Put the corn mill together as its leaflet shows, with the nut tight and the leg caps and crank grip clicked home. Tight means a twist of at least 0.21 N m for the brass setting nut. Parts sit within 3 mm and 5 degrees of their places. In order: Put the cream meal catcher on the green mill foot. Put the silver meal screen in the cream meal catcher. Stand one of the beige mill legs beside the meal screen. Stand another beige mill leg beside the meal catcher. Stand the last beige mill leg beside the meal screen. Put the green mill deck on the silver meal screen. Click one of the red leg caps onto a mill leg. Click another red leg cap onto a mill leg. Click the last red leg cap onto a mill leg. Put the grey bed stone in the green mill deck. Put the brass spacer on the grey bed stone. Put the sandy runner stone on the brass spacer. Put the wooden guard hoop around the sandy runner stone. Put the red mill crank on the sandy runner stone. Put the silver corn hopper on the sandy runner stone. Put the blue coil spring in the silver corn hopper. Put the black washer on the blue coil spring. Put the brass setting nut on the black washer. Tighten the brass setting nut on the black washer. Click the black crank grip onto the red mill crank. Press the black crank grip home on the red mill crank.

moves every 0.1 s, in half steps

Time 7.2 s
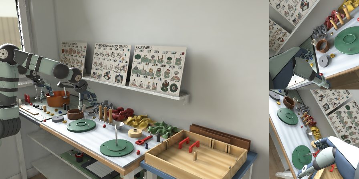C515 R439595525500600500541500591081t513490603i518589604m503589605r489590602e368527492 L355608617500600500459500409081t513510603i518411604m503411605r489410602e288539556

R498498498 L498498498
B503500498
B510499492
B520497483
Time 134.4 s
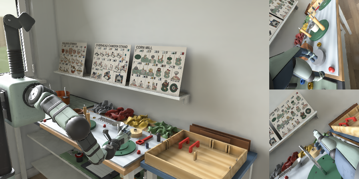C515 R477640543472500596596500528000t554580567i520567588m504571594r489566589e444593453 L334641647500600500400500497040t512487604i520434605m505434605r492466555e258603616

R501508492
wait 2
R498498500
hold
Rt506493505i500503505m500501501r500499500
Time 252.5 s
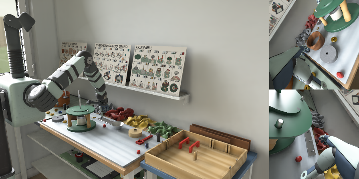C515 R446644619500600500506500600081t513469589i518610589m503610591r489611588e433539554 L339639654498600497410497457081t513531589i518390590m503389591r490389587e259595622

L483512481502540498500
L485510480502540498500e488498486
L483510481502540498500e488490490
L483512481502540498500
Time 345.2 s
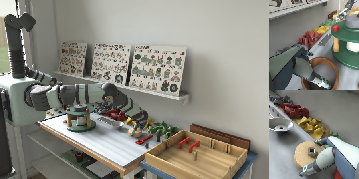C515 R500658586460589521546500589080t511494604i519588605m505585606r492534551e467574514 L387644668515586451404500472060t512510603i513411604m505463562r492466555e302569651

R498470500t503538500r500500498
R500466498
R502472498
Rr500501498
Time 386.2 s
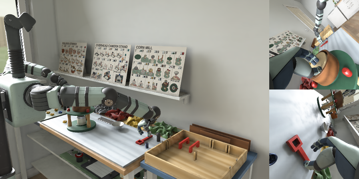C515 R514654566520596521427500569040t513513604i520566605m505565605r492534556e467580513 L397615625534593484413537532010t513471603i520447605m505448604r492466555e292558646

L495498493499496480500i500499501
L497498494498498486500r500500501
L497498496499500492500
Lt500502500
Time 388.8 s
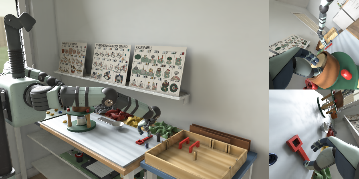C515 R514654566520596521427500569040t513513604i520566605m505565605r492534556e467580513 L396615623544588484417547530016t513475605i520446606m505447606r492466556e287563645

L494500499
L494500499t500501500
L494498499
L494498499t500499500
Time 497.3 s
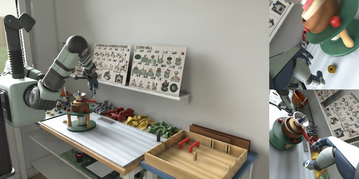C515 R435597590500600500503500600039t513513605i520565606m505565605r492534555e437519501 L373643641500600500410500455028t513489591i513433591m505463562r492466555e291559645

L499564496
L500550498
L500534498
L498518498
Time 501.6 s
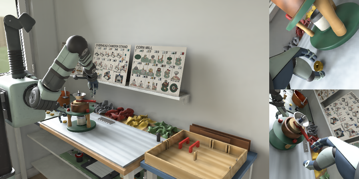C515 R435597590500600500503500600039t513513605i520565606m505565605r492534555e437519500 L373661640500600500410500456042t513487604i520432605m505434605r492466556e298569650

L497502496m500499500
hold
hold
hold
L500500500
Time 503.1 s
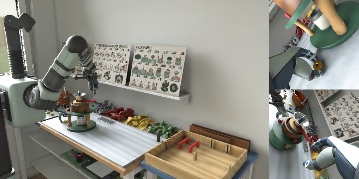C515 R435597590500600500503500600039t513513605i520565606m505565605r492534555e437519500 L373662641500600500410500456031t513483604i520439605m505439605r492466556e298569650

Lt500496500i500505500m500505500
Lt500496500i500505500m500505500
Lt500501500i500505500m500505500
Lt500497499i500501499m500501499
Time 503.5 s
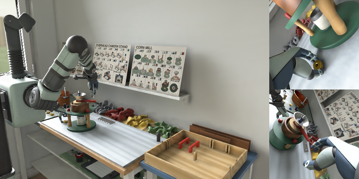C515 R435597590500600500503500600039t513513605i520565606m505565605r492534555e437519500 L373662641500600500410500456025t513481605i520444606m505444606r492466556e298569650

Lt501490498i500503499m500503498r500500498
Lt501482495i499505498m500505497
Lt501482495i499507498m500507497r500500497
Li499508498m499508498
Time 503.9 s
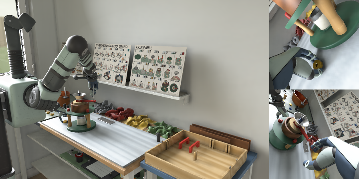C515 R435597590500600500503500600039t513513605i520565606m505565605r492534555e437519500 L373662641500600500410500456022t513479604i520444605m506444605r492466554e298569650

Lt501485496i499509498m499509497r500500498
Lr500500498
Lr500500498
L498496498
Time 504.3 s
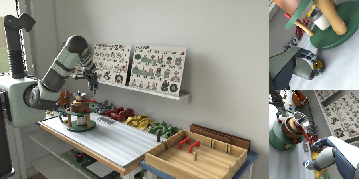C515 R435597590500600500503500600039t513513605i520565606m505565605r492534555e437519500 L373662641500600500410500456022t513479604i520444605m505444605r492466551e298569650

L498492498r500500498
L500486498
L500480498
L500474498t501484496r500499498
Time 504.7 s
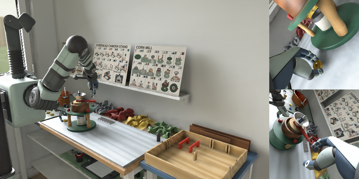C515 R435597590500600500503500600039t513513605i520565606m505565605r492534555e437519500 L373660641500600500410500456022t513479604i520444605m505444605r492466549e297568649

L498470498
L498460498
L500446498
L502428498m500508497r500499499
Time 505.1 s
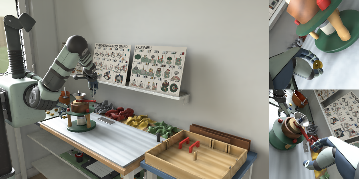C515 R435597590500600500503500600039t513513605i520565606m505565605r492534555e437519500 L373651641500600500410500456022t513479604i520445605m505444605r492465548e294564648

L499414496
L499406494
L499404494
L499406496e482460477
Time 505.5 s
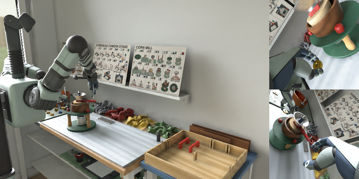C515 R435597590500600500503500600039t513513605i520565606m505565605r492534555e437519500 L373633641500600500410500456022t513479604i520445605m505444605r492464547e290554643

L500406498
L503406495500502500500
L513406490500508500500
L523408482500514502500e510462484
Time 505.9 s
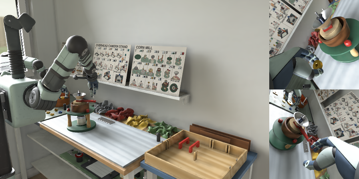C515 R435597590500600500503500600039t513513605i520565606m505565605r492534555e437519500 L374614640501600500409501458022t513479604i520445605m505444605r492464547e286546638

L533410478500518502500e519468491
L541414477500522500500
L547418476500526500500
L556430471500524500500
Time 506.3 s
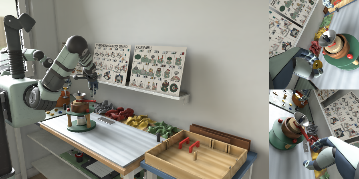C515 R435597590500600500503500600039t513513605i520565606m505565605r492534555e437519501 L382596636500600500404500472022t513479604i520445605m505444605r492464547e291538635

L565446463500518500500
L574468457500510500500
L579486453
L576500455
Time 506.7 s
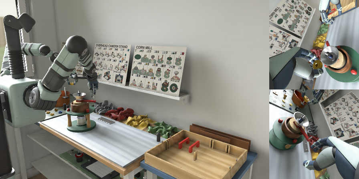C515 R435597590500600500503500600039t513513605i520565606m505565605r492534555e437519500 L397589628499600500402499480022t513479604i520445605m505444605r492464547e305529632

L563508461
L542514471
L520520485
L503522495e514512514
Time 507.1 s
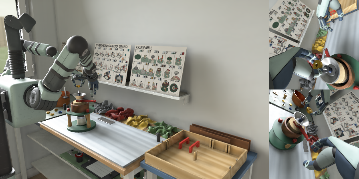C515 R436597590500600500503500600039t513513605i520565606m505565605r492534555e437519500 L407592622499600500402499480022t513479604i520445605m505444605r492464547e317526630

L496518501
L496512503
L498508500
L500506498
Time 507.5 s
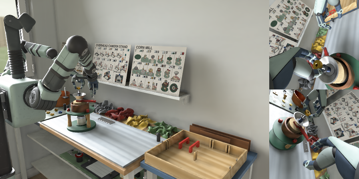C515 R435597590500600500503500600039t513513605i520565606m505565605r492534555e437519500 L407595622500600500402500480022t513479604i520445605m505444605r492464547e317527632

hold
hold
hold
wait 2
L496498501
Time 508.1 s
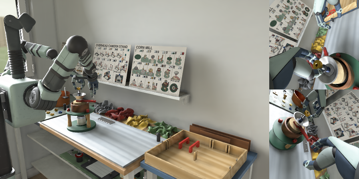C515 R435597590500600500503500600039t513513605i520565606m505565605r492534555e437519500 L407595622500600500402500480022t513479604i520445605m505444605r492464547e318528632

hold
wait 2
L498500498
L498502500
L498506500
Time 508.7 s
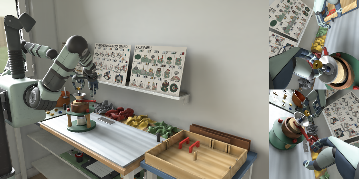C515 R435597590500600501503499600039t513513605i520565606m505565605r492534555e437519500 L407595623500600500402500480022t513479604i520445605m505444605r492464547e317528632

L498506500
hold
hold
L498498498
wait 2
L498500498
hold
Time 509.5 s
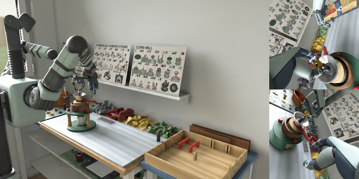C515 R435597590500600500503500600039t513513605i520565606m505565605r492534555e437519500 L407596623500600500402500480022t513479604i520445605m505444605r492464547e317528633

L498502498
L498502498
L498502498
L498502498
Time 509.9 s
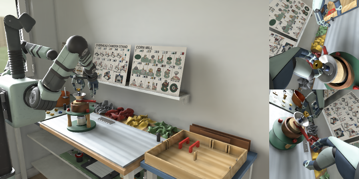C515 R435597590500600500503500600039t513513605i520565606m505565605r492534555e437519500 L407597623500600500402500480022t513479604i520445605m505444605r492464547e318528633

L498502498
hold
L498500498
L498502498
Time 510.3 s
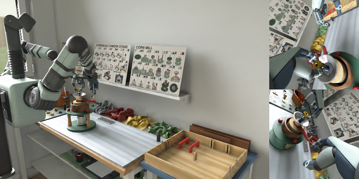C515 R435597590500600500503500600039t513513605i520565606m505565605r492534555e437519500 L407598623500600500402500480022t513479604i520445605m505444605r492464547e318529633

hold
L498502498
hold
L498502498
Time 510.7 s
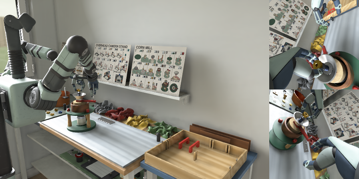C515 R435597590500600500503500600039t513513605i520565606m505565605r492534555e437519500 L407598623500600500402500480021t513479604i520445605m505444605r492464547e318529633

hold
L498502498
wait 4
L498500498
hold
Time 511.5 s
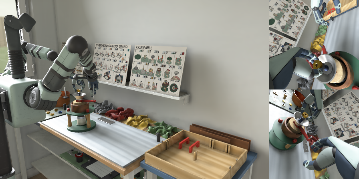C515 R435597590500600500503500600039t513513605i520565606m505565605r492534555e437519500 L407599623500600500402500480021t513479604i520445605m505444605r492464547e318529633

L498502498i498509497m501508497
hold
hold
L498500498
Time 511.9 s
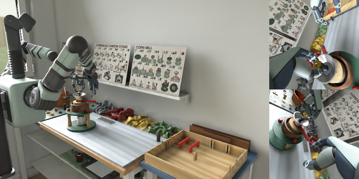C515 R435597590500600500503500600039t513513605i520565606m505565605r492534555e437519500 L407599623500600500402500480022t513479604i519445605m506444605r492464547e318529634

hold
L498500498
L496500499
hold
L496502499
hold
L498498498
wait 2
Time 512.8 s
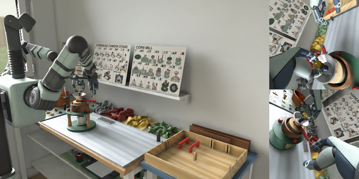C515 R435597590500600501503499600039t513513605i520565606m505565605r492534555e437519500 L407600623500600500402500480022t513479604i520445605m506444605r492464547e318529634

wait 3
Lt501485496i499508498m499507497
L496500499t501493499i499504499m500504499
Lt500501500i499500500m501500500
Li500499500m501500500
Lt500501500m500499500
Li500499500
Lt500502500i500499500m500499500
Lt500504500i500495500m500495500r500500501
Li500494500m499494500r500501504
Lt500502500
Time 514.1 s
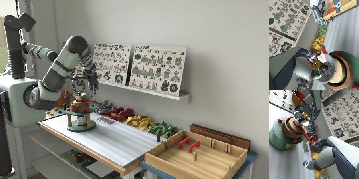C515 R435597590500600501503499600039t513513605i520565606m505565605r492534555e437519500 L406600623500600500402500480032t513483604i520439605m506438605r492465548e318529634

Li500498500m499499500r500501505
Lr500501505
Li500501500
hold
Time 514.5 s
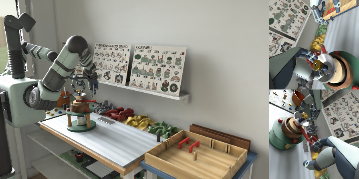C515 R435597590500600501503499600039t513513605i520565606m505565605r492534555e437519500 L406600623500600500402500480035t512484604i520437605m505437605r492466554e318529634

Lr500500501
L498498498
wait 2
Lt500501500i500498500m500501499
Lt500507501i499491501m499511494
Lt500516501i496482501m499521481
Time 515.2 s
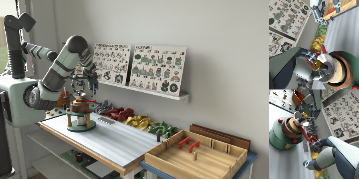C515 R435597590500600500503500600039t513513605i520565606m505565605r492534555e437519500 L406600623500600500402500480038t512487605i519432606m505443602r492466555e318529634

Lt500523499i495478499m500524465
Lt501520498i495483497m500518465
Lt500513498i496491497m500514473
Lm501503491
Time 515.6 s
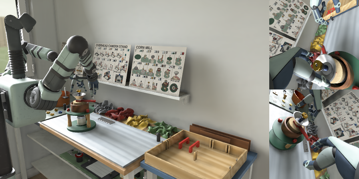C515 R435597590500600501503499600039t513513605i520565606m505565605r492534555e437519500 L406600623500600500402500480058t513509604i513414605m505463567r492466555e318529634

Lm501501495
hold
Lm500500497
hold
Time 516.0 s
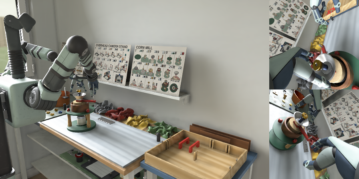C515 R436597590500600500503500600039t513513605i520565606m505565605r492534555e437519500 L406600623500600500402500480059t512510603i513415605m505464563r492466555e318529634

hold
hold
hold
hold
hold
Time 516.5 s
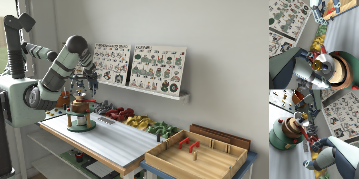C515 R435597590500600501503499600039t513513605i520565606m505565605r492534555e437519500 L406600623500600500402500480059t512510603i513415605m505464563r492466555e318529634

hold
hold
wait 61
Lt500493501i500502500
L498498500t500490501i500506500
